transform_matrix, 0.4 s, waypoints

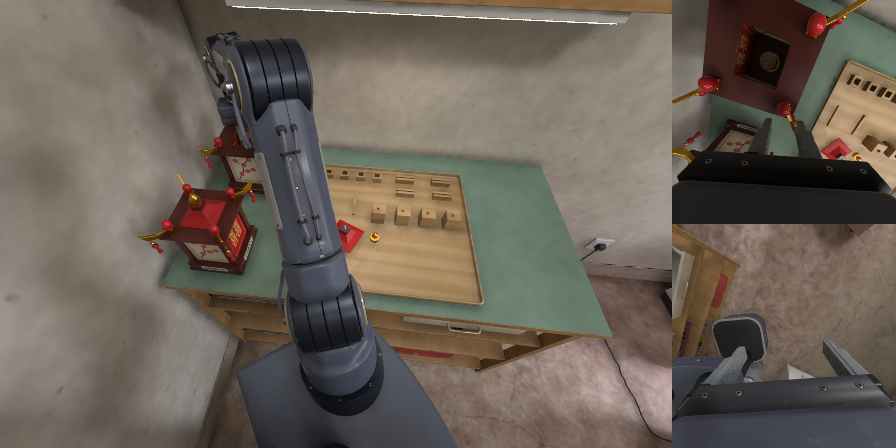R 342 -463 348, 0 0 -100, 0 -100 0, 110. L 102 717 221, 1 -1 -100, 94 -34 1, 33. Base. Head 62 55. Camera 5 65 722, 27 51 -82, 88 -47 0
right matrix: 1.000 0.000 -0.002 0.342 0.000 -1.000 -0.001 -0.463 -0.002 0.001 -1.000 0.348; gripper: 0.110
left matrix: 0.342 0.940 0.008 0.102 0.940 -0.341 -0.006 0.717 -0.003 0.009 -1.000 0.221; gripper: 0.033
base: 0.000 0.000 0.000
head: 1.081 0.959

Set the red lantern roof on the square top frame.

right matrix: 1.000 0.000 -0.003 0.342 0.000 -1.000 0.001 -0.463 -0.003 -0.001 -1.000 0.348
left matrix: 0.490 0.872 -0.001 0.119 0.872 -0.490 -0.002 0.641 -0.002 0.001 -1.000 0.226
